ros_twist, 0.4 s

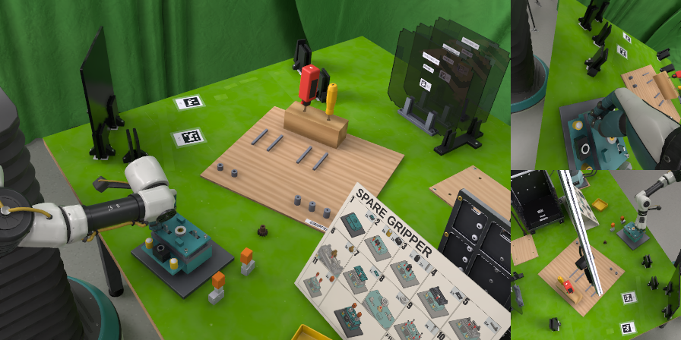R 310 -374 110, -10 -18 -98, 59 78 -20, 0, tips 15 46 123, 23 49 125, 6 49 124, -10 41 60, -21 40 54. Base. Camera -92 -1220 1088, 48 58 -66, 78 -62 3

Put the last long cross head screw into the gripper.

twist: {linear: {x: 0.000, y: 0.000, z: 0.000}, angular: {x: 0.00, y: 0.00, z: 0.00}}
gripper: {position: 0.011}
thumb: {thumb_x: -0.002, thumb_y: -0.043, thumb_z: 0.004}
index: {index_x: 0.003, index_y: 0.039, index_z: 0.006}
middle: {middle_x: 0.003, middle_y: 0.040, middle_z: 0.004}
ring: {ring_x: 0.000, ring_y: -0.001, ring_z: 0.006}
little: {little_x: 0.000, little_y: -0.002, little_z: 0.006}
cmd_vel: {linear: {x: 0.000, y: 0.000}, angular: {z: 0.000}}
